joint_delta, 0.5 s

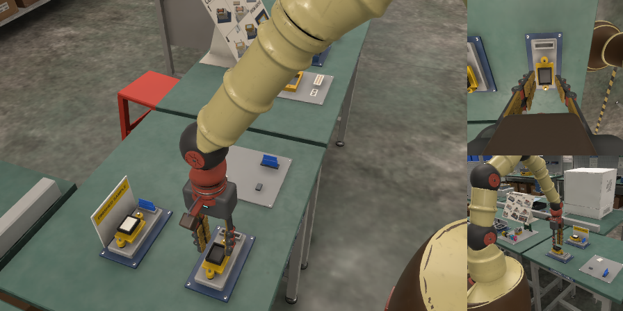R joints -13 18 33 95 0 33 92, 554 122 96, 0 0 -100, -98 -18 0, 45. Torso joints 265. Camera 234 501 792, 42 -61 -67, -84 -54 -4

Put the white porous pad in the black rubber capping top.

R500498498500499506500493
